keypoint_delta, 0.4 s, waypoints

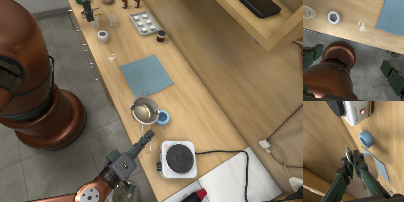R 49 578 140, 62 28 74, -41 91 -1, 3. L -219 408 589, 0 100 0, 45 0 -89, 138. Camera 1438, 9 89 44, 99 -10 0

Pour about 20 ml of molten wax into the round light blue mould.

R539488501479547500474533500 L500500500
